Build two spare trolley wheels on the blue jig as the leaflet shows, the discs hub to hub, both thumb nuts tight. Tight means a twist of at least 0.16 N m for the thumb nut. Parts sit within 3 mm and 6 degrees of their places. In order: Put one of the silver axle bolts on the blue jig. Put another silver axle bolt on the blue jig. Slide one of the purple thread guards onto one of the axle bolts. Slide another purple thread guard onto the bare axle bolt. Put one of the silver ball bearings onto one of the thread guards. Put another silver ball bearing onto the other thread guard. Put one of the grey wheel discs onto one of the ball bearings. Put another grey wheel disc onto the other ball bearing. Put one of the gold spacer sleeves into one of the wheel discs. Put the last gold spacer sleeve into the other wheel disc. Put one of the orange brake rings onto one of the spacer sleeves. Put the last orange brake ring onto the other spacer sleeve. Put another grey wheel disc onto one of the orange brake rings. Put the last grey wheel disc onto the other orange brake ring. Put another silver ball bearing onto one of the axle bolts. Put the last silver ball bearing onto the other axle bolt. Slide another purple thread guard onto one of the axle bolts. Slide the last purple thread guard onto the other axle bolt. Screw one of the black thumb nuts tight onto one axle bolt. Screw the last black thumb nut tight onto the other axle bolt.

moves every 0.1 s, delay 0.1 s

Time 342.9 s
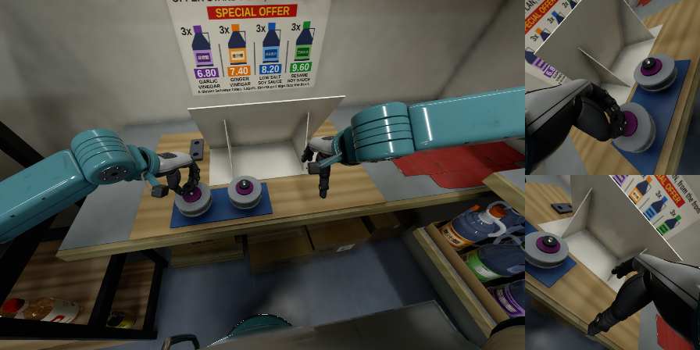C549 R533590329500600500485500599096t515488623i524605625m506606625e609530297 L451603330500600500465500407025t516474624i524435625m507435625e384568264

hold
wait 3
L500504500t501485496i499507498m499507497
L500507500i499508498
L500506500
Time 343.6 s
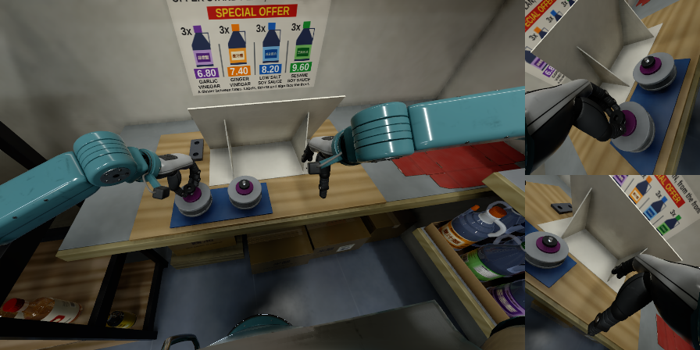C549 R533590329500600500485500599096t515488623i524605625m506606625e609530297 L451605330500600500464500407024t516474624i524435625m506435625e384569263

L500504500500503500500t501485496m500507498
L501503500499520500500
L500502500499538500500
L499501500500547500500
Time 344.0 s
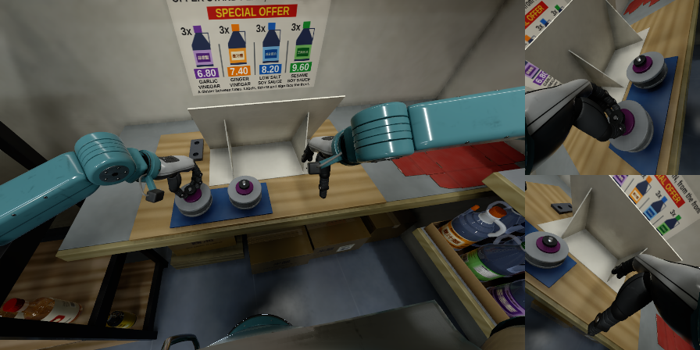C549 R533590329500600500485500599096t515488623i524605625m506606625e609530297 L451606330500600499447499415024t516474624i524435625m506435625e384569263

L499501500500549499500
L500501500500550499500
L500501500500550500500
L500501500500550500500
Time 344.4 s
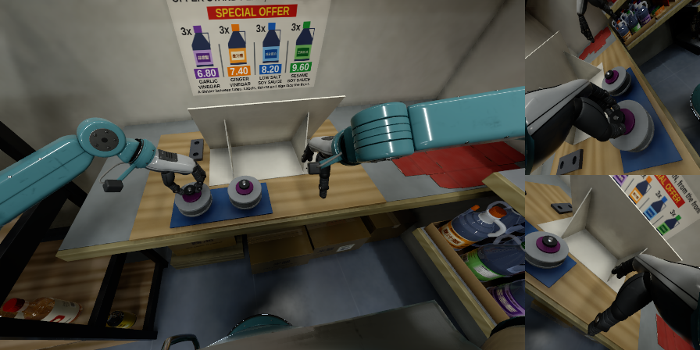C549 R533590329500600500485500599096t515488623i524605625m506606625e609530297 L451606330500600500404500471024t516474624i524435625m506435625e385566266

L500501500500549500500
L501501500500549500500
L501501500500550501500t501488497i499506498m500505498
L500501500500550501500t500496499i500502499m500502499e538486530
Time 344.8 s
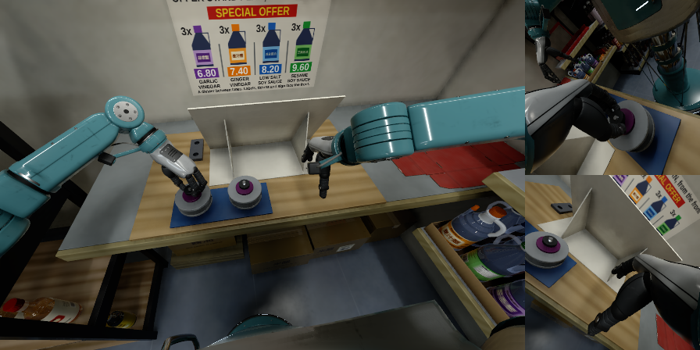C549 R533590329500600500485500599096t515488623i524605625m506606625e609530297 L451606330501600500409501541024t516474624i524435625m506435625e397565279

L500501499500546501500t500501500i500499500m500499500
L500500500500530501500i500499500m500498500e523487515
R500499500 L500500500t499501500i500498500m500498500
Lt499502500i500498500m500497500
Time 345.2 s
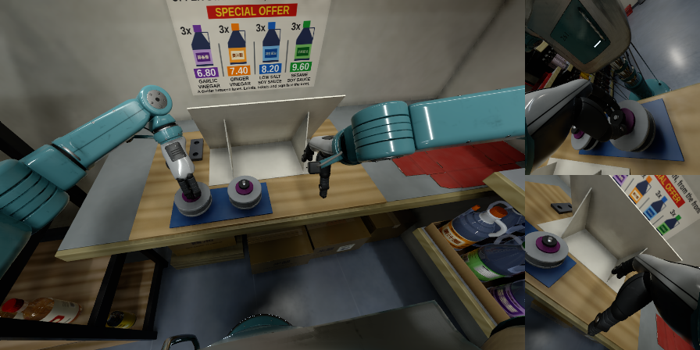C549 R533590329500600500485500599096t515488623i524605625m506606625e609529297 L451606330501600500442501582028t517476624i524433625m506434625e410559288

Lt499505500i500494500m500494500
Lt499505500
L500500500500496500500t499502500
L500500500500478500500
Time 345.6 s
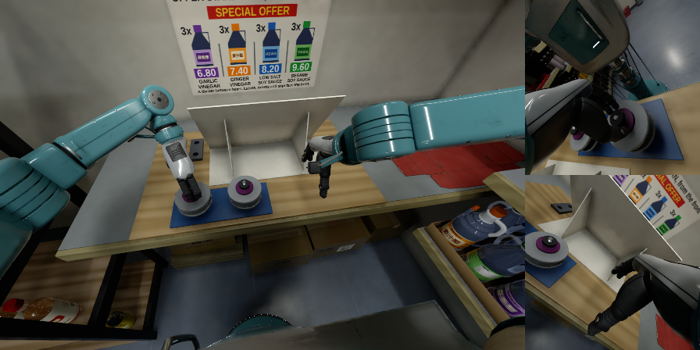C549 R533590329500600500485500599096t515488623i524605625m506606625e609529297 L451606330500600500442501581038t515480624i524428625m506428625e411558289

L499501500500458500500t500499500
L498500500500448500500
L499500500500446500500e457507466
L500499500500445500500
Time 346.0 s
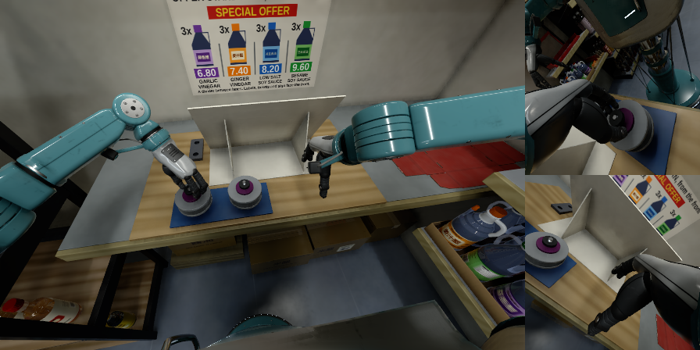C549 R533590329500600500485500599096t515488623i524605625m506606625e609529297 L451606330500600500406500535038t515480624i524427625m506427625e400562281

L500500500500445499500
L500500499500447499500
L500499499500450499500
L500499500501451499500
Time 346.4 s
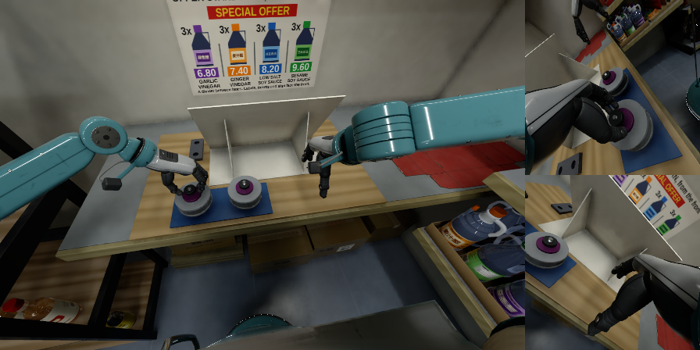C549 R533590329500600500485500599096t515488623i524605625m506606625e609529297 L451606329499600499409499459038t515480624i524427625m506427625e385563268

L500500500501451499500e495506489
L501500500500449499500
L500500500500447500500
L500500501500446500500
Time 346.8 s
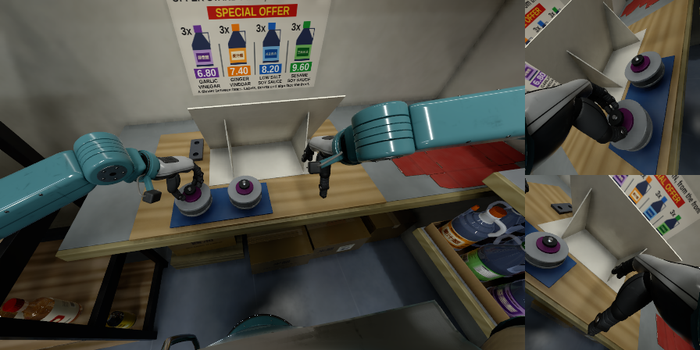C549 R533590329500600500485500599096t515488623i524605625m506606625e609529297 L451606329500600499460499408038t515480624i524427625m506427625e382565263

L500499501500445500500
L500499501500445501500t500495500i499505500m500505500
L500500500500445501500
L501501500499450501500e537497532
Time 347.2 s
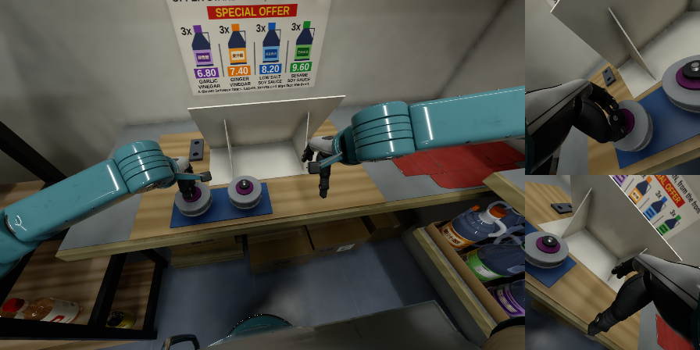C549 R533590329500600500485500599096t515488623i524605625m506606625e609529297 L451606330501600500537500407033t515478624i524429625m506430625e393572271

L502501499499457501500t500496500i500504500m500505500e523462536
L500500500499461501500t500496500i500504500m501500500e517442535
L499499500499457501500t500499500i500504500e523442531
L499499500499451501500t501497499i500501500m500502499e531452526
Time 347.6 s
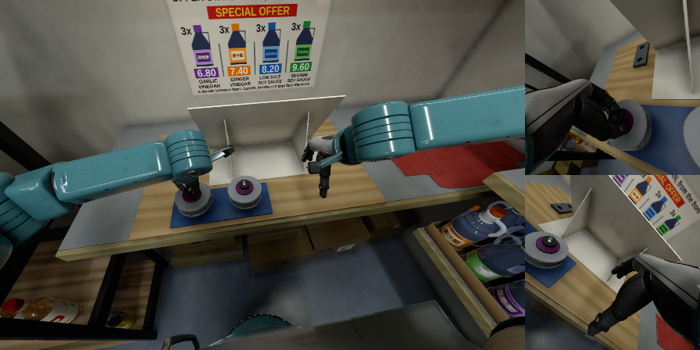C549 R533590329500600500485500599096t515488623i524605625m506606625e609529297 L451607330501600500585499447027t515474624i524433625m506432626e405561285

L499499500500478501500t501491498i499503499m499506498e516461513
L500499500500519500500t502485496i499506498m499508497
L499499499500546499500t502487497m500507498e471481487
L499499499500554499500t501489497m500505498
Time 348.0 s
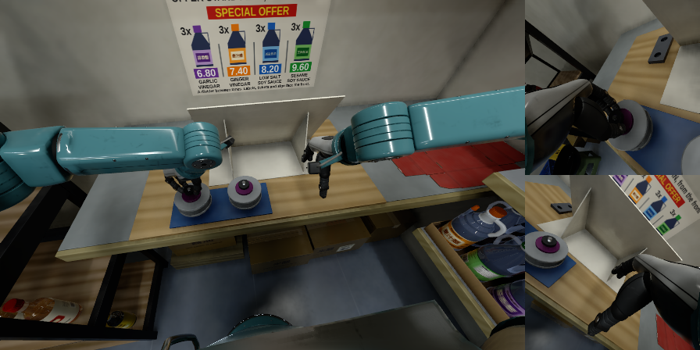C549 R533590329500600500485500599096t515488623i524605625m506606625e609529297 L451607330500600500589500455025t516473624i524434625m506433625e410545291

L500499500500555500500t500488497m500505499e460486476
L500499500500555500500t499486496i499507498m500506498
L500499500500555499500e461492468
L500499500500555499500
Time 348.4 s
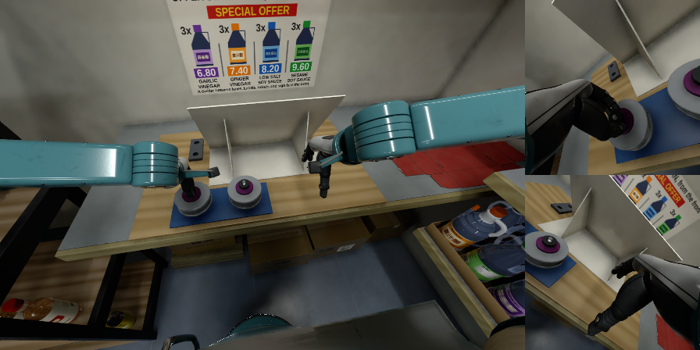C549 R533590329500600500485500599096t515488623i524605625m506606625e609529297 L450606329500600499530499405024t517473624i524434625m506434625e394539281

L500499500501552499500e474492472
L500499500501548499500
L500499500500544499500
L500499500500539499500
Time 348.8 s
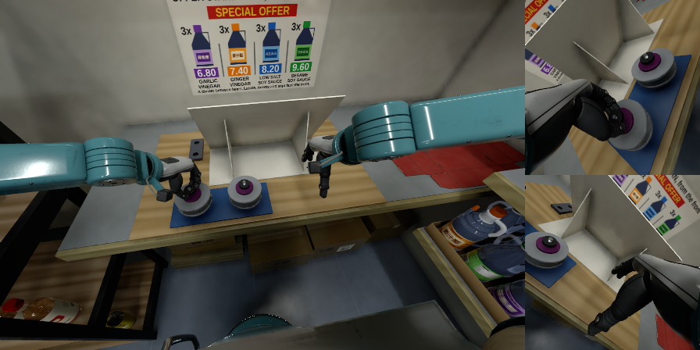C549 R533590329500600500485500599096t515488623i524605625m506606625e609529297 L451607329499600499459499409024t516472624i524434625m506433625e383535270

L500499501501534499500
L500499501501531499500
L500499501500532500500e500519502
L501499501500535500500e501534503
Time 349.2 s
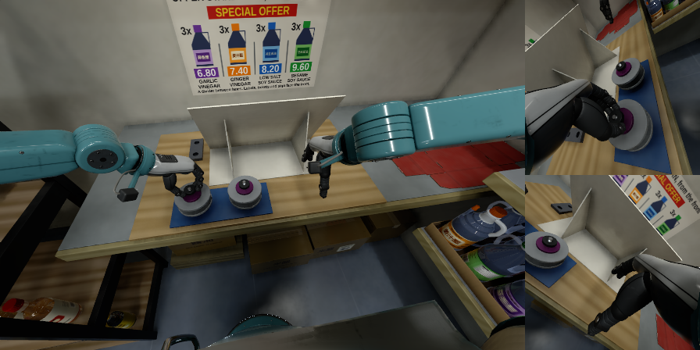C549 R533590329500600500485500599096t515488623i524605625m506606625e609529297 L450607329500600500420500439024t516472624i524434625m506433625e382533269

L500499500500537499500t498487497e506537507
L500500500500543500500
L500500500501550500500
L501500500501554500500
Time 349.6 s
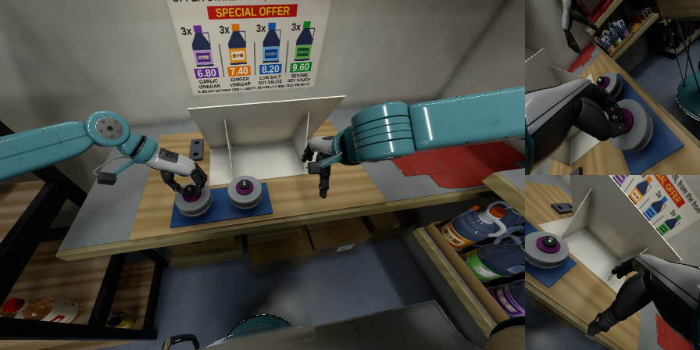C549 R533590329500600500485500599096t515488623i524605625m506606625e609529297 L450607330500600500400500493024t515473624i524434625m506433625e385547272

L501500500500554500500t500488497i499506498m500506498
L501499500500554501500t500495499i500502499m500502499
L501500500500553501500t500501500i500499500m500499500e547496530
L501499500500537501500i500499500
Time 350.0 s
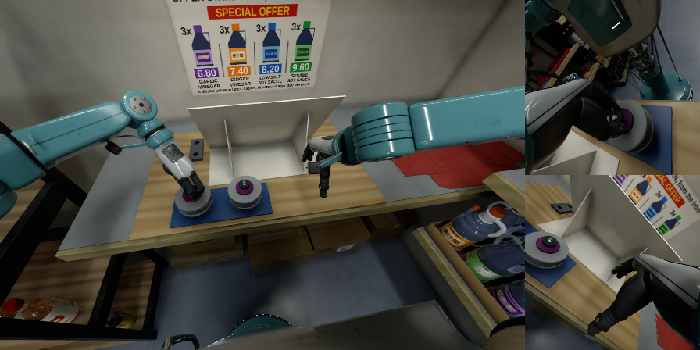C549 R533590329500600500485500599096t515488623i524605625m506606625e609529297 L451607329501600500425501566025t515474624i524434625m506433625e401551285

L500499500500516501500t500501500i500498500m500498500
Lt499501500i500497500m500497500
Lt499504500i500495500m500495500
hold
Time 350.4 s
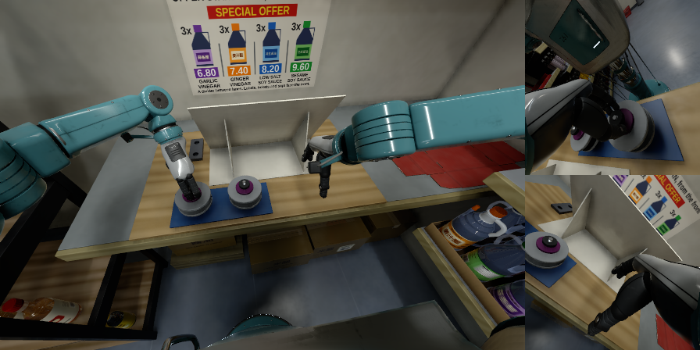C549 R533590329500600500485500599096t515488623i524605625m506606625e609529297 L451606329501600499442501582030t515476624i524431625m506431625e409549290

L500500500500499501500
L500500500500483501500
L499501500500461501500
L499501500500449500500e455500471
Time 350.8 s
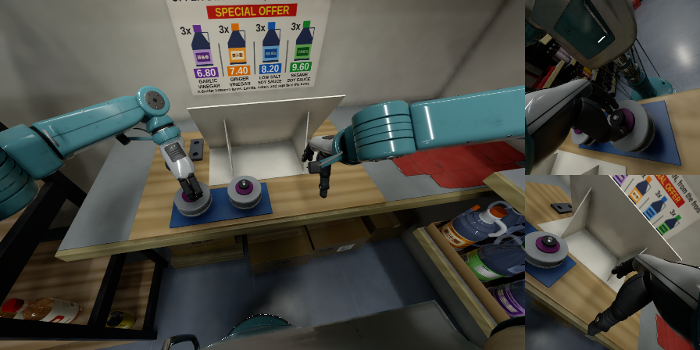C549 R533590329500600500485500599096t515488623i524605625m506606625e609529297 L451606329500600500429500570037t515479624i524428625m506427625e407549289

L499500500500446500500
L500499500500445500500
L500499500501445499500e464490467
L500499500501450499500
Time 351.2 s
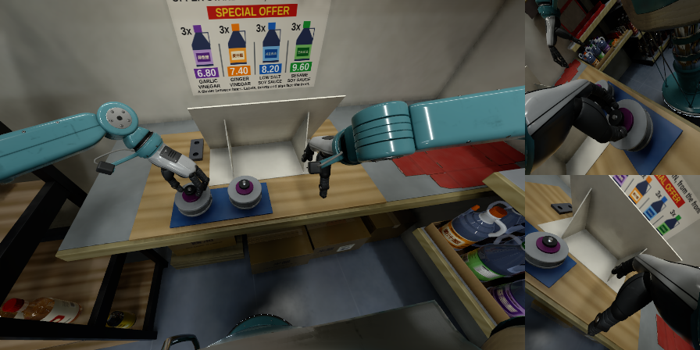C549 R533590329500600500485500599096t515488623i524605625m506606625e609529297 L450607330499600499400499499037t515479624i524428625m506427625e390549277

L500499499500457499500
L501500500500461499500
L501500500500462499500
L501500499500462499500e494506492
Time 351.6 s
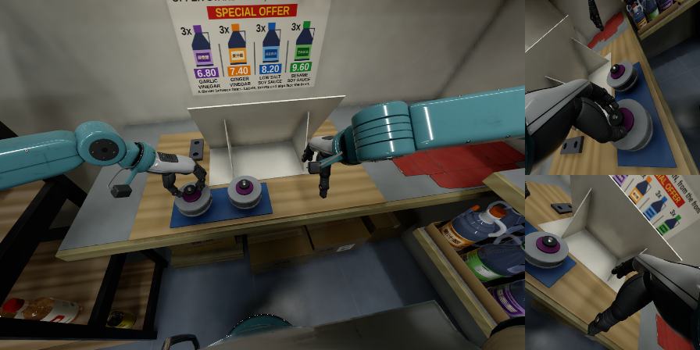C549 R533590329500600500485500599096t515488623i524605625m506606625e609529297 L450607330499600499420499441037t515479624i524428625m506427625e381543268

L501500499500461500500e498524495
L499500501500456500500
L499499502501451500500
L500499501501447500500
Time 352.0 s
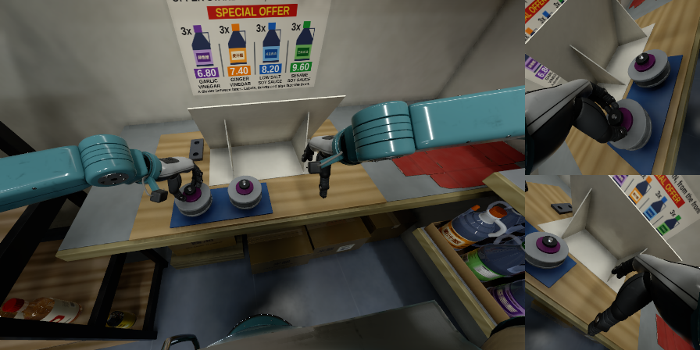C549 R533590329500600500485500599096t515488623i524605625m506606625e609529297 L450607329500600499468499405037t515479624i524428625m506427625e381549267

L501499501501445500500t500496500i500502500m500502500
L500500501500445501500t500493500i500504500m500505500
L500500500499446501500
L501501500499446501500t500495500i500504500m500505500e543500532
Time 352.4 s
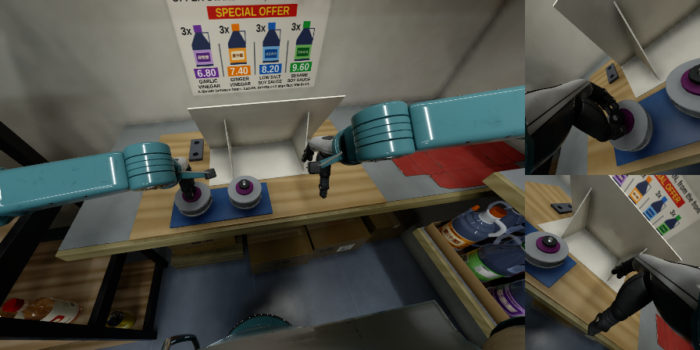C549 R533590329500600500485500599096t515488623i524605625m506606625e609529297 L450606330502600500545499411030t515475625i524430625m506430625e391555277

L501501500499445501500t501501500i500504500m500505500e543482532
L500500500499445502500t501497499i499500500m500501500e542472529
L500499499499453502500t502491498i499501500m500503499e535473521
L500499500499490501500t502484496i499503499m500505498e512477508
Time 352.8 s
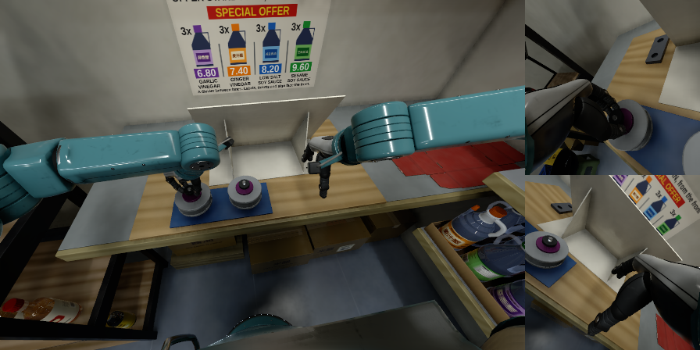C549 R533590329500600500485500599096t515488623i524605625m506606625e609529297 L451607329501600500595499468027t514475624i524432625m506433626e408551289

L499499500500529500500t502483495i499506498m500507497
L498499500500549500500i499508498m500508497e468483485
L499499500500554500500t500486496
L500499500500555500500
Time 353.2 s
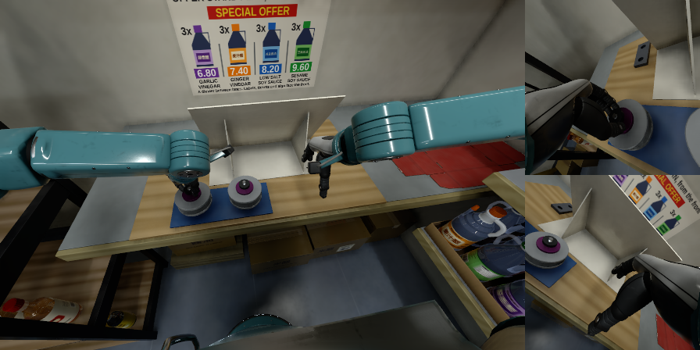C549 R533590329500600500485500599096t515488623i524605625m506606625e609529297 L451607330500600500575500434025t516471624i523431625m506433625e405543288

L500499500500555500500e461488471
L500499500500555500500
L500499500500554499500
L500499500500551499500e475492473
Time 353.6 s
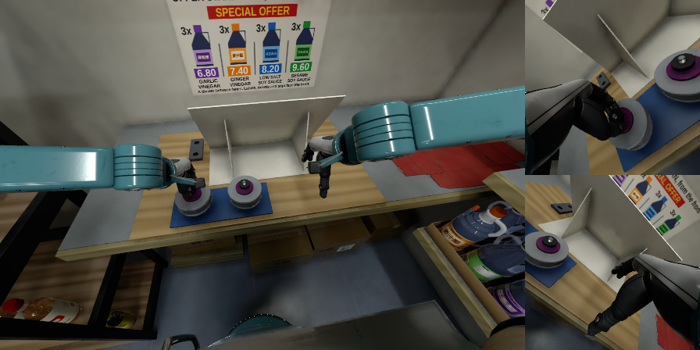C549 R533590329500600500485500599096t515488623i524605625m506606625e609529297 L451607329500600499505499400024t516472624i524432625m506433625e389538277

L500500500500548499500
L500500501500542499500
L500500501500535499500
L500500501500532499500
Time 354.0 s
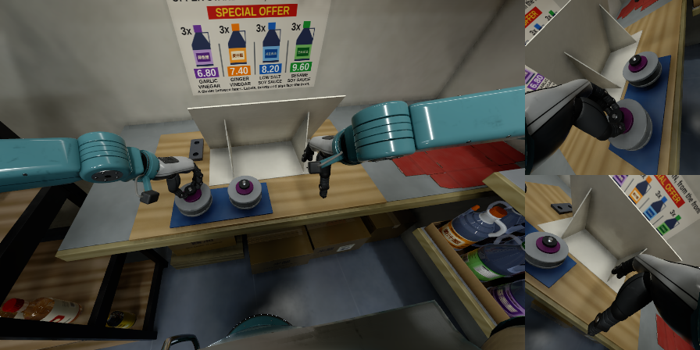C549 R533590329500600500485500599096t515488623i524605625m506606625e609529297 L451607329500600499443499418024t516472624i524432625m506433625e382534269

L500499501501532500500
L500499501501533500500t499486496e500522502
L501500500500535500500e502536504
L500500500500538500500
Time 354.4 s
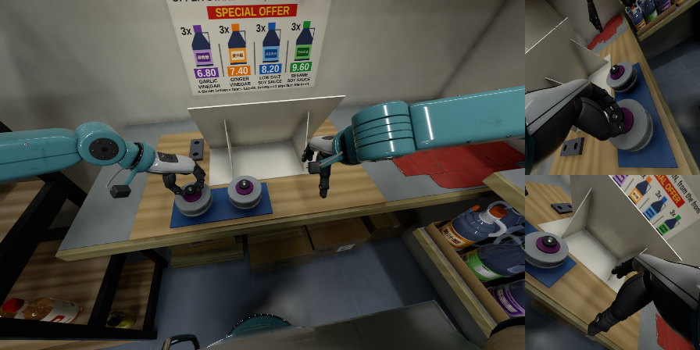C549 R533590329500600500485500599096t515488623i524605625m506606625e609529297 L450607330500600500412500453024t515472624i524432625m506433625e382537269

L500500500500545500500
L501500500500552500500
L501500500500555499500
L501500499500555500500t499490498i500505499m500505498
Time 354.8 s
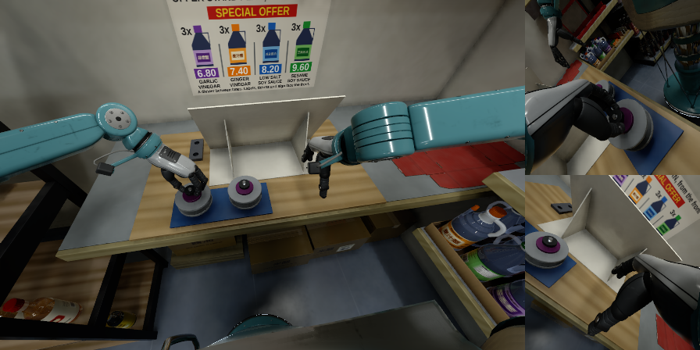C549 R533590329500600500485500599096t515488623i524605625m506606625e609529297 L450607330500600500402500519024t515472624i524432625m506433625e389547277

L501500499500554501500t500497500i500501500m500502500e546500531
L501499499500550501500t500501500i500499500m500499500
L500499500500531501500i500498500m500498500
Lt500501500i500497500m500497500
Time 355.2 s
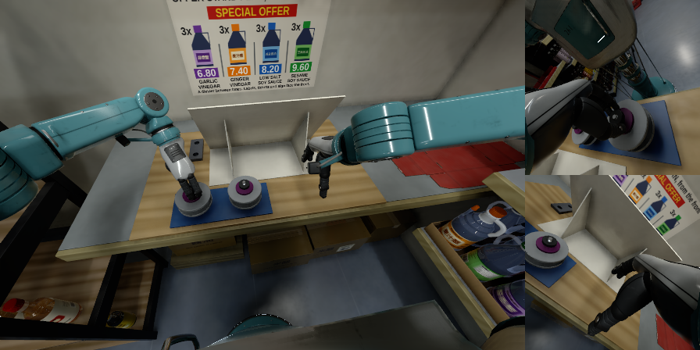C549 R533590329500600500485500599096t515488623i524605625m506606625e609529297 L451607329502600499439501579028t516474625i524431625m506433625e407549289

Lt500501499i500497500m500497500
Lt500503499i500497500m500496500
Li500499500
L500500500500495501500
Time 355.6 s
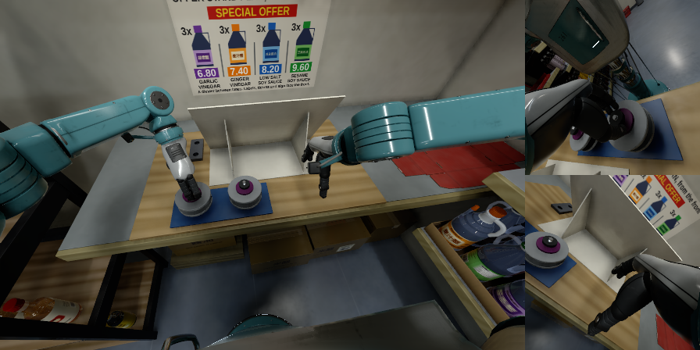C549 R533590329500600500485500599096t515488623i524605625m506606625e609529297 L451607330501600500442501582033t515476624i524428625m506429625e410549290

L500501500500476500500t500502500e478499489
L499501500500457500500t500502501
L498500500500447500500i500499500
L499499500500445500500e456496467
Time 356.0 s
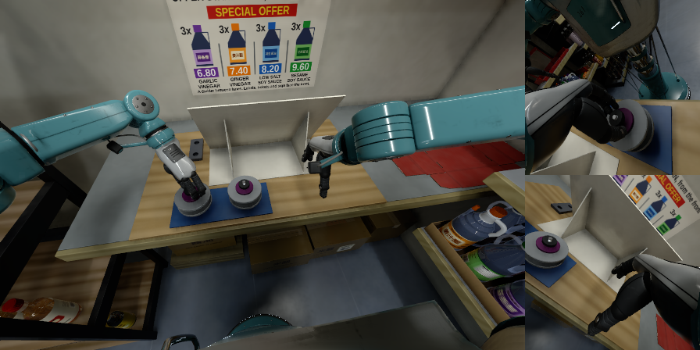C549 R533590329500600500485500599096t515488623i524605625m506606625e609529297 L451607330500600500414500551036t515479624i524428625m506427625e402549286

L500500499500445500500
L501499500500447499500
L500499500501453499500e477483477
L500500500501459499500
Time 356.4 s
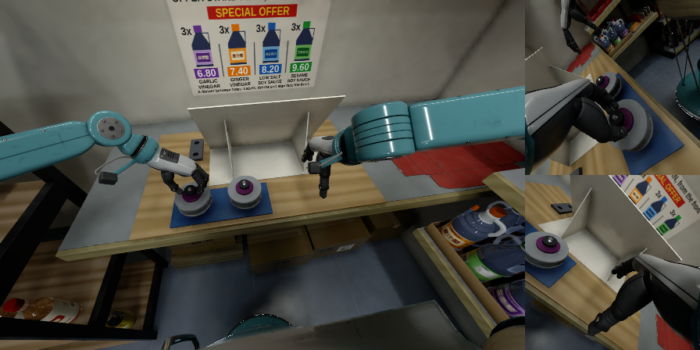C549 R533590329500600500485500599096t515488623i524605625m506606625e609529297 L451607330499600499403499476037t515479624i524427625m506427625e385546273

L500500499500462499500e491478489
L501500499500464499500e494489492
L501499499500465499500e495508493
L501500499500463500500e497524496
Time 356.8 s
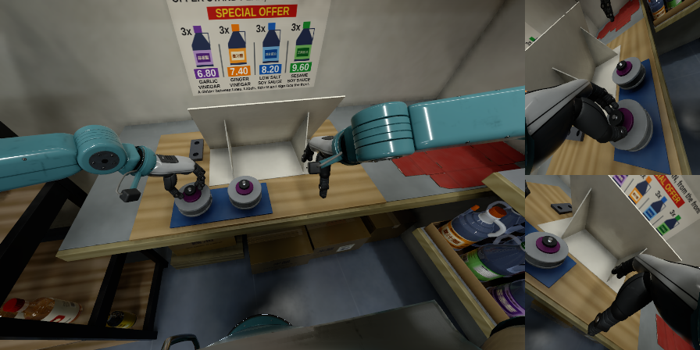C549 R533590329500600500485500599096t515488623i524605625m506606625e609529297 L451607329500600500430499429037t515479624i524427625m506427625e381539268

L500500501500456500500e503528502
L499500502500449500500
L500499502501446500500
L500499501501445501500t500496500i500503500m500503500
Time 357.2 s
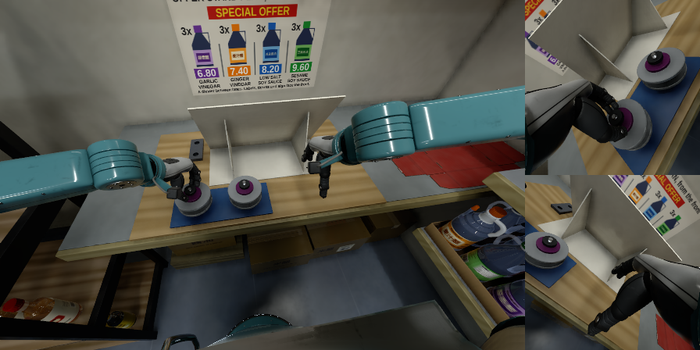C549 R533590329500600500485500599096t515488623i524605625m506606625e609529297 L451607329501600499488499401037t515479624i524427625m506427625e382549269

L500500501500445501500t500495500i500504500m500505500e536511533
L500500500500445501500t500495500i500504500
L501501500499445501500t500495500i500504500m500505500e542498532
L501501500499446501500t500501500i500504500m500505500e543481531
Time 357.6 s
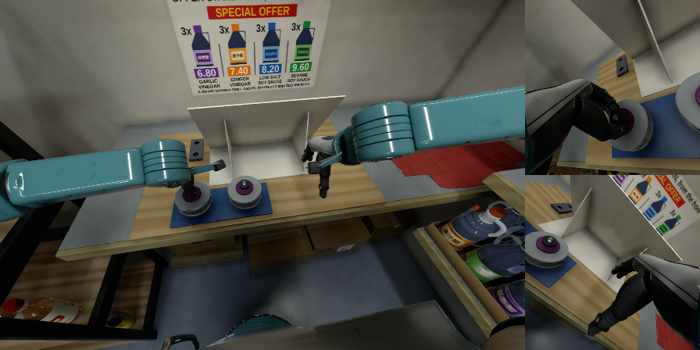C549 R533590329500600500485500599096t515488623i524605625m506606625e609529297 L451607329501600500563499422029t515475625i524431625m506432625e396554281

L500499500499446501500i500504500m500501500e542473527
L500499500499455501500t501494499i500501500m500501499e533482518
L500499500499493501500t502486497i499503499m500504498
L500500500500532501500t502482496i499505498m500508497
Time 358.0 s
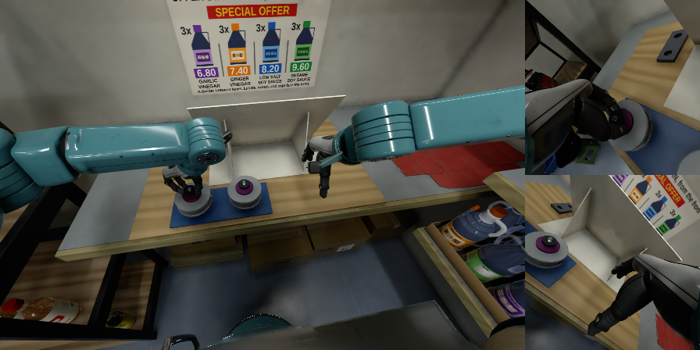C549 R533590329500600500485500599096t515488623i524605625m506606625e609529297 L451607330501600500597499477027t515475624i524433625m506433625e411546291

L499500499500551500500t501485496i499507498e467484484
L499499499500555500500i499508498m500509497
L500500500500555500500e460486474
L500500500500554500500
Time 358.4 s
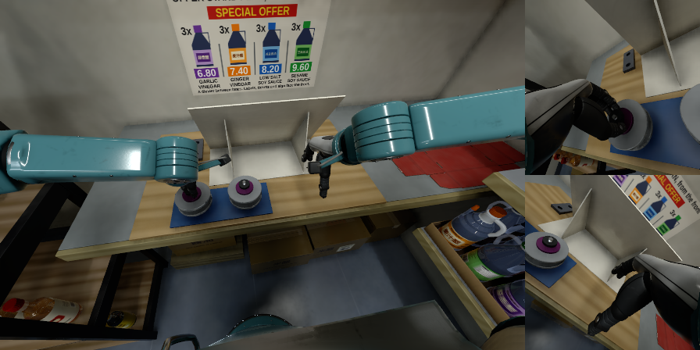C549 R533590329500600500485500599096t515488623i524605625m506606625e609529297 L451607329500600500558500419024t516473624i524434625m506433625e401541286

L500499500500554500500
L500500500500554499500e467492468
L499500500500551499500
L499500500500547499500
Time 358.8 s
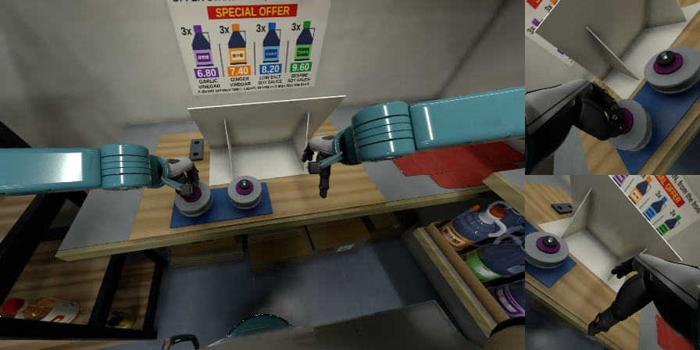C549 R533590329500600500485500599096t515488623i524605625m506606625e609529297 L451607329500600499484499401024t516473624i524434625m506434625e386538274

L500500500500541499500e494486491
L500500500500535499500t499485496
L500500501500531500500
L500500501500530500500e500510502
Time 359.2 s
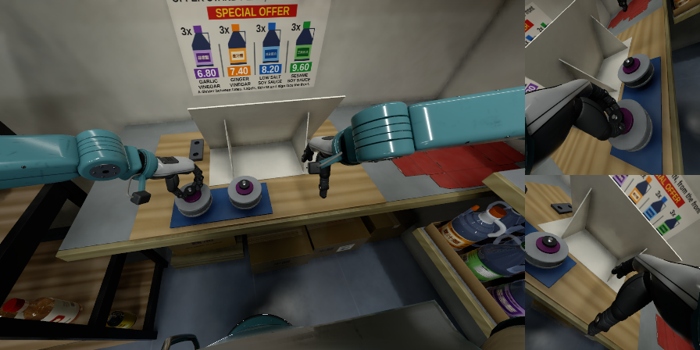C549 R533590329500600500485500599096t515488623i524605625m506606625e609529297 L451607329500600499433500426024t515473624i524434625m506433625e382533269

L500500501500533500500e498528501
L500500501500535499500e501537503
L500500500500538499500
L500500500500545500500
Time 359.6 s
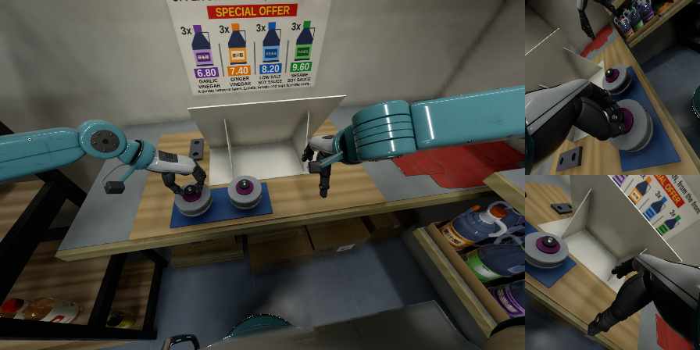C549 R533590329500600500485500599096t515488623i524605625m506606625e609529297 L451607330500600499404500472024t515473624i524434625m506434625e384544271

L500500500501552500500
L501500500501554500500
L501500500500555500500t500490497i499505499m500506498
L501500500500555501500t500497500i500501500m500502500e548500533
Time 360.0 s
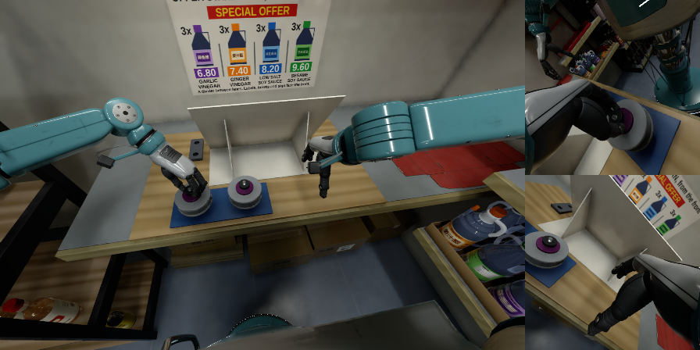C549 R533590329500600500485500599096t515488623i524605625m506606625e609529297 L451607329501600500407501537024t515473624i524434625m506434625e393548280

L501500500500550501500t500501500i500499500m500499500
L500500500500530501500t500501500i500498500m500498500
L500500500500511501500t499501500i500498500m500497500
Lt499501500i500497500m500497500
